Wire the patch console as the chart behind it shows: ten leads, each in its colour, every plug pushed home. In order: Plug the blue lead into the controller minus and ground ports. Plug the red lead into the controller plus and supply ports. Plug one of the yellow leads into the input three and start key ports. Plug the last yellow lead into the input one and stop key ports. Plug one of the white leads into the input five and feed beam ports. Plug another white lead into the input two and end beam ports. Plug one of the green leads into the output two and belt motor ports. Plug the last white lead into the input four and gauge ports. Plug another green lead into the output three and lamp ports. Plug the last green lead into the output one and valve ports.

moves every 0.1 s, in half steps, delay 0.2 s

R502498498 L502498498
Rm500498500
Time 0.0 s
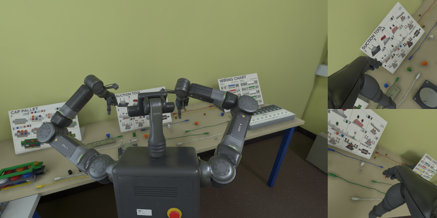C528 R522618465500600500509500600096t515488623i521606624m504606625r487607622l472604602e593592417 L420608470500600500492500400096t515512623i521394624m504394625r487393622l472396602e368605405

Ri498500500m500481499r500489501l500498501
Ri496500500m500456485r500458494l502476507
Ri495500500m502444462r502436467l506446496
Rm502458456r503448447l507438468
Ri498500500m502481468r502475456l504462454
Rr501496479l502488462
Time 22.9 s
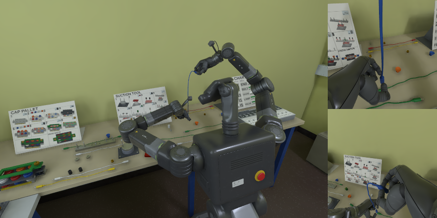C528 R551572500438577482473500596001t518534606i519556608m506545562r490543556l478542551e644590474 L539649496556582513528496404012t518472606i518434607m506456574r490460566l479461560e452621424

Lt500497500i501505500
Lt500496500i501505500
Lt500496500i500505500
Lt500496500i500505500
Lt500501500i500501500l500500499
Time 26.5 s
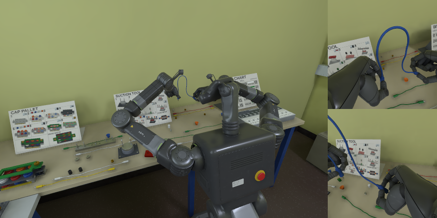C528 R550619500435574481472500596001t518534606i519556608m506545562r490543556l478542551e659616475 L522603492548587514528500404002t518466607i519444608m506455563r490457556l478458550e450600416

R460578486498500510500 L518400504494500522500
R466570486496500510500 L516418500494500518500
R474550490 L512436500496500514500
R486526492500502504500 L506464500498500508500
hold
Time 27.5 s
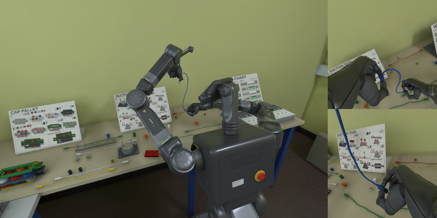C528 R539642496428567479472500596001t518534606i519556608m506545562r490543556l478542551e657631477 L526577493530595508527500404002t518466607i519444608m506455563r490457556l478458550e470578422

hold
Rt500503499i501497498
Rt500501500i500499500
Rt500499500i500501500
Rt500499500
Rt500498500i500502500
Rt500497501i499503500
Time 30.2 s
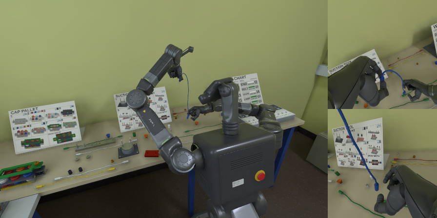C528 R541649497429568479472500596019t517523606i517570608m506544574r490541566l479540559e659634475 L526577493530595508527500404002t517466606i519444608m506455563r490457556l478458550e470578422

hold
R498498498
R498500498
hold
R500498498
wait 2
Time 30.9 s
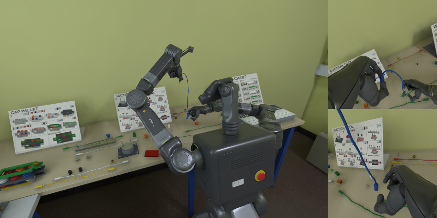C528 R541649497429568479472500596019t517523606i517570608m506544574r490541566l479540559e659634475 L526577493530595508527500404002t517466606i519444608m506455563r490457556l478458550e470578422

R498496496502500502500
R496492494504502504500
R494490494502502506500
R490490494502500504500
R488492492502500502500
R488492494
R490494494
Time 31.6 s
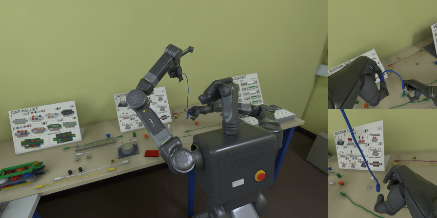C528 R539648497427566481473498596019t517523606i517570608m506544574r490541566l479540559e658635475 L526577493530595508527500404002t517466606i519444608m506455563r490457556l478458550e470578422

hold
hold
hold
R498498498t501503500i501496499
R496498498t501505500i501494499
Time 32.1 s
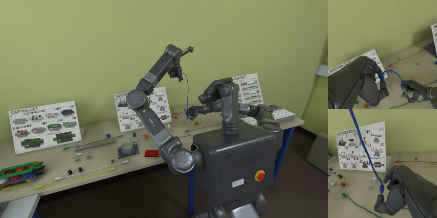C528 R537647496427566482473497596019t517523606i517570608m506544574r490541566l479540559e656635476 L526577493530595508527500404002t517466606i519444608m506455563r490457556l478458550e470578422

Ri501495500
Ri500495500
R500496498t500502500i500495500
Rt500502500i500495500
Rt500503500i501495500
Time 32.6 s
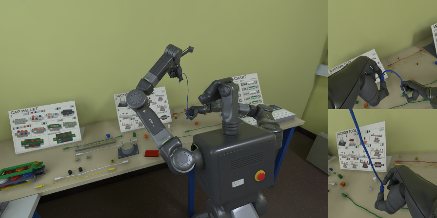C528 R537647496427566481473497596011t518528606i518563608m506544574r490541566l479540559e656635476 L526577493530595508527500404002t517466606i519444608m506455563r490457556l478458550e470578422

Rt500504500i501495500
Rt500504500i501495500
Rt500504500i500495500
Rt500500499i500499500
Rt500501499i500497498m500500499r500500499l500500499
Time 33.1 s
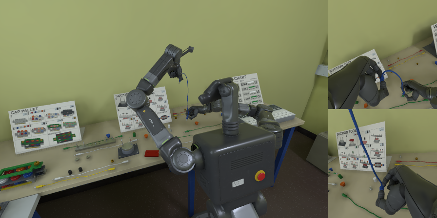C528 R537647496427566482473497596003t517532606i519556608m506544574r490541566l479540559e656635476 L526577493530595508527500404002t517466606i519444608m506455563r490457556l478458550e470578422

Rt501504497i501495496m500500497r500500497l500500497
Rt501506497i501494496
Rm500500497r500500497
Rt500506497i501492496m500500497r500500497l501500498
Rm500500497l501501498
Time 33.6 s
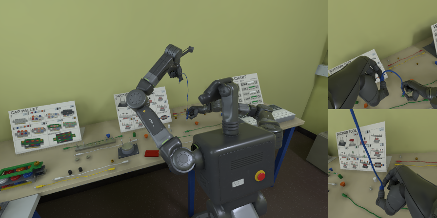C528 R537647496427566482473497596001t518534606i519556608m506544571r490541563l479540557e656635476 L526577493530595508527500404002t517466606i519444608m506455563r490457556l478458550e470578422

Rm500500497r500500497l500501498
Rt500505498i501494497l500500499
Rt500502499i500498499m500500501r500500501l500499500
Rt500499500i500501500l500499501
Rt500498500i500502500
Rt500497500
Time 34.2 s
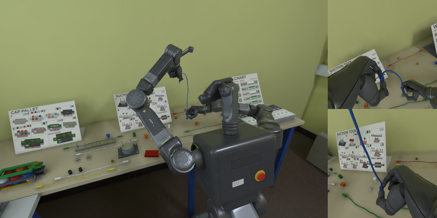C528 R537647496427566482473497596001t518534606i518556608m507544568r490540561l479540555e656635476 L526577493530595508527500404002t517466606i519444608m506455563r490457556l478458550e470578422

Rt500497500i499502499
Rt500494501i499507500m500500501r500500501l501500501
Rt499490500i498512499m500500502r500500502l500500502
Rt499493500l500500503
Rt499497500m500500504r500500502l500500502
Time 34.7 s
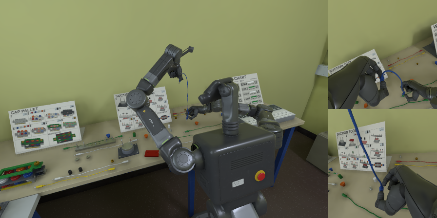C528 R537647496427566482473497596013t518526607i518564608m507544570r491540563l479539556e656635477 L526577493530595508527500404002t517466606i519444608m506455563r490457556l478458550e470578422

Ri500502500r500500502l500500502
Rt500501500
Rr500500502
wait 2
R504500498
R510502500
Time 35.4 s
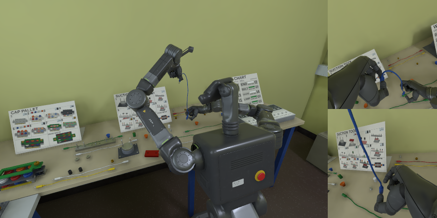C528 R537647496427566482473497596019t517523607i517570607m507544574r491540566l478539559e656635477 L526577493530595508527500404002t517466606i519444608m506455563r490457556l478458550e470578422

R514502502
R516502502
R516502502
R514502502
R508500502
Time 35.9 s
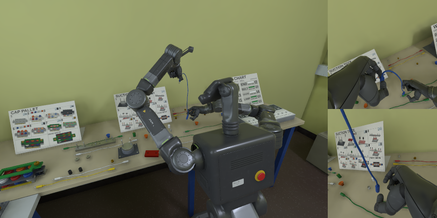C528 R540648497427566481473497596019t517523607i517570607m507544574r491540566l478539559e658635475 L526577493530595508527500404002t517466606i519444608m506455563r490457556l478458550e470578422

hold
hold
hold
R496496494500500502500
R492496492
R488494490500500502500
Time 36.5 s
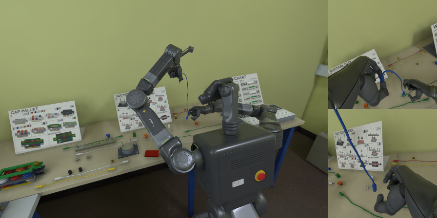C528 R541649497427566482473497596019t517523607i517570607m507544574r491540566l478539559e660636474 L526577493530595508527500404002t517466606i519444608m506455563r490457556l478458550e470578422

R484494490e486496508
R482494490e484494508
R484492494
R490494496
hold
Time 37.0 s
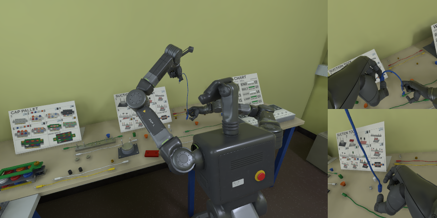C528 R538647496426565481473497596019t517523607i517570607m507544574r491540566l478539559e658635476 L526577493530595508527500404002t517466606i519444608m506455563r490457556l478458550e470578422

hold
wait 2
R498498496t500505499i500495500
R496498496
R496498496
Rt501502500i501495500
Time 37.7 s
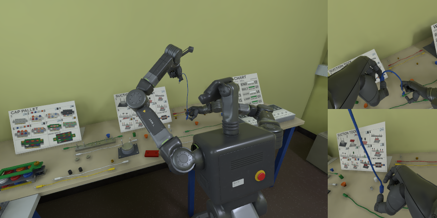C528 R537647495426565481473497596017t517524607i517569607m507544574r491540566l478539559e656635476 L526577493530595508527500404002t517466606i519444608m506455563r490457556l478458550e470577422

Ri501495500
Rt500501500
Rt500503500i500495500
Rt500504500i500495500
Rt500504500i500495500
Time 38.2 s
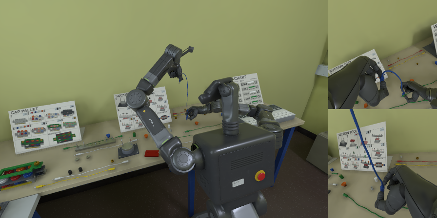C528 R536647495426565481473497596009t518529606i518561608m507544574r491540566l478539559e656635476 L526577493530595508527500404002t517466606i519444608m506455563r490457556l478458550e470577422

Rt500504500i501495500
Rt500501500i500499500
Rt500501499i500498498r500500499
Rt501504497i501496496m500500497r500500497l501500498
Rt501506497i501494496
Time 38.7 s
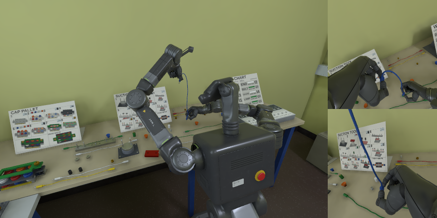C528 R536647495426565481473497596002t517533607i519556609m507544574r491540566l478539559e656635476 L526577493530595508527500404002t517466606i519444608m506455563r490457556l478458550e470577422

Rm500500497r500500497l501500497
Rt500506498i501493497m500500497r499500497
Rm500500497l500500498
Rm500500497r500500497l500500498
R502494498m500500497l500501498 L500500496
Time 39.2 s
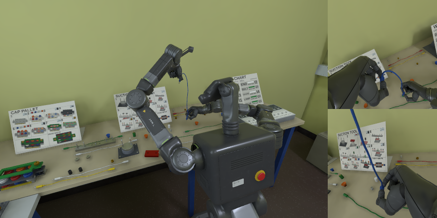C528 R536647495426565481473497596001t518534606i519557607m507544570r490540562l479539556e656635476 L526577493530595508527500404002t517466606i519444608m506455563r490457556l478458550e470577422

R518478494500500496500t500505497m500500497r500501497l500501498 L494512486504500492500
R536458492502500492500i501494497m500500497r500501497l500501498 L486528474506500484500
R552436486502500490500t500504498m500500497l500501498 L478544462508500476500
R560422482502500486500r500501498l500501498 L482556456510500470500
R554412474502498484500m500501498 L498568456510500468500e424572455
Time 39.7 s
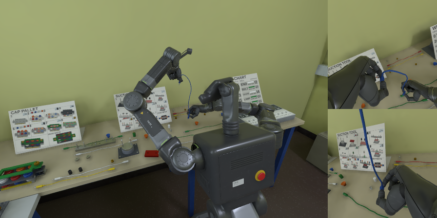C528 R542642494428567482473498596001t518534606i518556608m507544565r490541558l478541553e660629475 L525581490537592511527500404002t517466606i519444608m506455563r490457556l478458550e461584419

R538408468502498486500i501495497r499501499 L518572458508500468500
R524418468502498488500r499501499 L528564468506500474500
R514432472502498490500t500503498 L528548476504500482500
R506460484r500501499e492468500 L518526486502500490500
R502486494 L506508494
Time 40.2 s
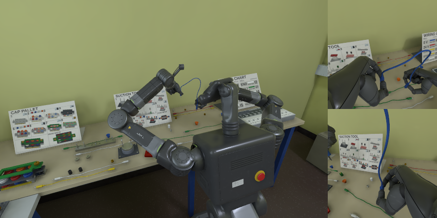C528 R552623488436575483473499596002t518534606i518556608m507545563r490542556l478542551e663618473 L527597481558580517528501404002t517466606i519444608m506455563r490457556l478458550e448598411

hold
hold
hold
hold
hold
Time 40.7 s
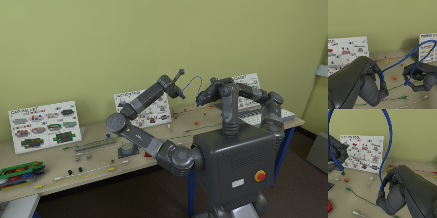C528 R553618486438576483472499596002t518534606i518556608m507545563r490543556l478542551e663614473 L529600479561577518528500404002t517466606i519444608m506455563r490457556l478458550e446601410

hold
B499494499
B498485498
B496473496
L512496500 B494463495
B492453493
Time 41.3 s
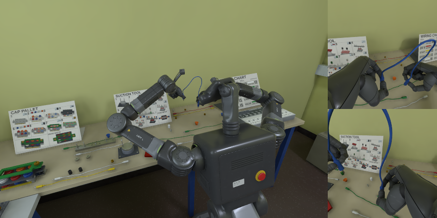C528 R555618486438577483472499596002t518534606i518556608m507545563r490543556l478542551e666614473 L531601480562577518528500404002t517466606i519444608m506455563r490457556l478458550e449601411

B491446492
B490440491
B489437491
B489435491
B489435491
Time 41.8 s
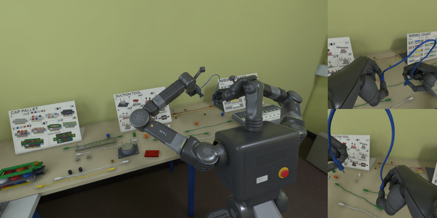C528 R585618490437576484475499597002t518534606i518556608m507545563r490543556l478542551e694614474 L560600484562577516525500403002t517466606i519444608m506455563r490457556l478458550e476600417

B490437491
B490441492
B491447492
B493456493
B495464495
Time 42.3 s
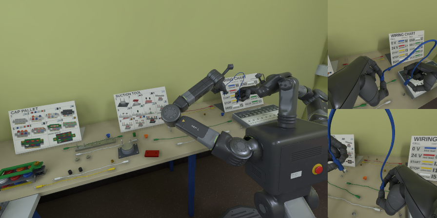C528 R623618493437576486478499598002t518534606i518556608m507545563r490543556l478542551e731614473 L599600488562577514522500402002t517466606i519444608m506455563r490457556l478458550e512601424

B496474497
B497486498
hold
R494496496500500498500
hold
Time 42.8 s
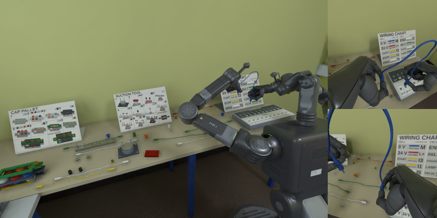C528 R643618495436576487480499598002t518534606i518556608m507545563r490543556l478542551e750614473 L618600490562577513520500402002t517466606i519444608m506455563r490457556l478458550e530601427

hold
R506498498
hold
hold
hold
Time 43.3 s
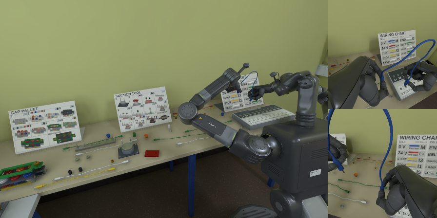C528 R642618495437577487480500598002t518534606i518556608m507545563r490543556l478542551e750613473 L617600490563577513520500402002t517466606i519444608m506455563r490457556l478458550e530601427

hold
R520500508 L518508516500506500500
R540504518500502500500 L536518538500514502500
R562506528 L554528560502520504500
R572508533500502500500 L564530570502524504500
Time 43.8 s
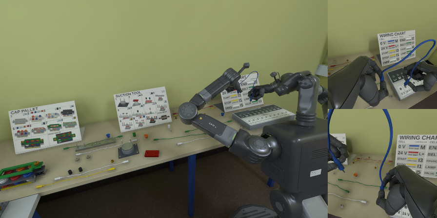C528 R643618495437577487480500598002t518534606i518556608m507545563r490543556l478542551e751614472 L618601491563577512519500402002t517466606i519444608m506455563r490457556l478458550e530601428

R578508535500502500500 L569536574502524504500
R576510533500504500500 L569536572502524502500e560520564
R576508533 L569534572504526502500e564520560
R576508533500502500500 L569534574504526504500e574522559
R576508535500504500500 L569536576504526504500e582524557
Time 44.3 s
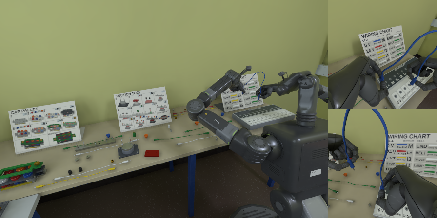C528 R661621504437577489482500598002t518534606i518556608m507545563r490543556l478542551e764619462 L635610508561579499498501400002t517466606i519444608m506455563r490457556l478458550e544605445

R576508535 L567540572502524502500
R574510535 L558552564502522502500
R574508535500504500500 L548562554502518502500
R574508533 L532574538502512500500
R574508533 L518578522502506500500
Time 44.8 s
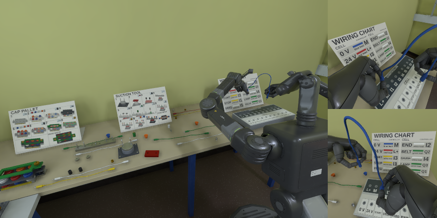C528 R682624513436576490485500599002t518534606i518556608m507545563r490543556l478542551e773622450 L653621526557581487475502403002t517466606i519444608m506455563r490457556l478458550e565612458

R572512533500504498500 L506580508e502544504
R568518532 L500582500502500500500e492542500
R560538528 L498584498e492546498
R544558520502502500500 L498574498e496544498
R524574510 L498560498e498536498
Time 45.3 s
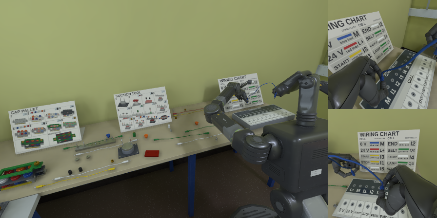C528 R704628523436577492488500599002t518534606i518556608m507545563r490543556l478542551e777624442 L658645532555582484468503405002t517466606i519444608m506455563r490457556l478458550e570626461

R508578502 L500546496e500526498
R500568498 L498532498
R498552496 L498522498
R498528496 L498512498
hold
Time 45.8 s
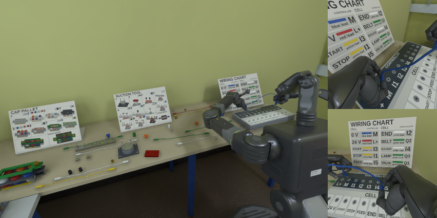C528 R709647526436577493488500599002t518534606i518556608m507545563r490543556l478542551e780626437 L658659532556582484468503405002t517466606i519444608m506455563r490457556l478458550e569633461

Lt500498499
R498496498
hold
hold
L498496498
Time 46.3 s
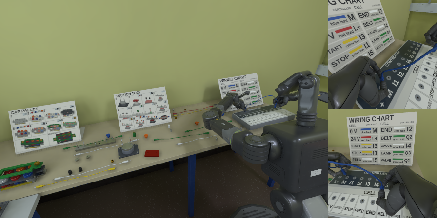C528 R709650526436577493489500599002t518534606i518556608m507545563r490543556l478542551e780626436 L658660532555582484469503405002t517466607i519444608m506455563r490457556l478458550e569633460

R496494498
hold
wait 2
L496504496t500496498i502508494
L494510494t500495498i502509494
L494510496
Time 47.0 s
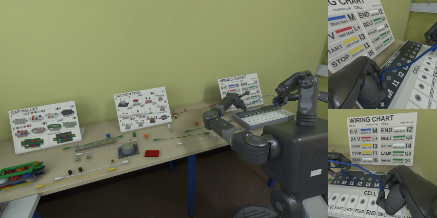C528 R708649526436577493489500599002t518534606i518556608m507545563r490543556l478542551e780627437 L658660533555582484469503405002t517466607i519444608m506455563r490457556l478458550e569633460

L498506498
L500504498
L500504496
L498504496
L498504498
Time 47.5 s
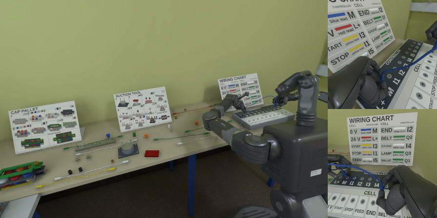C528 R708649526436577493489500599002t518534606i518556608m507545563r490543556l478542551e780627437 L658662532556582484469503405002t517466607i519444608m506455563r490457556l478458550e569634460

hold
hold
hold
hold
L498498496t501492496i502511493
L498500496
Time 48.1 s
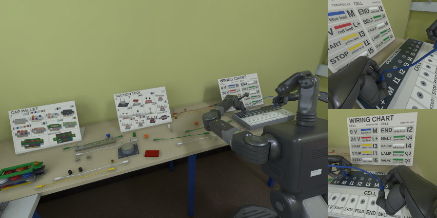C528 R708649526436577493489500599002t518534606i518556608m507545563r490543556l478542551e780627437 L658664532556582484469503405002t517466607i519444608m506455563r490457556l478458550e569635460

L498502498
L498504498
L500504496
L500506496
R498498498
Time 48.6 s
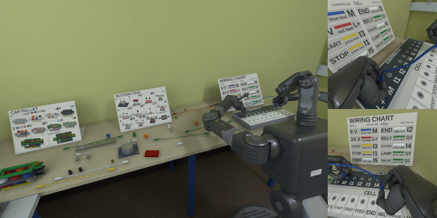C528 R708649526436577493489500599002t518534606i518556608m507545563r490543556l478542551e780627437 L658664532556582484469503405002t518466607i519444608m506455563r490457556l478458550e568635460

L498508498
hold
L498508496
hold
hold
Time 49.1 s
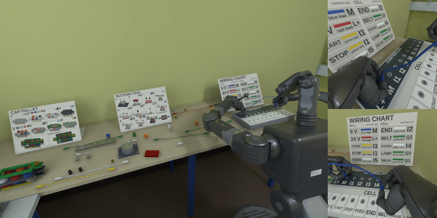C528 R708650526436577493489500599002t518534606i518556608m507545563r490543556l478542551e780627437 L658665532556582484468503405002t518467607i519444608m506455563r490457556l478458550e569636460

hold
L500500496t500496498i501506497
L500496496t501500500i500501500
L498488496496502500500t500501500i500499500
L498480496494502498500t500502500i500498500
L498474498t500503500i500498499
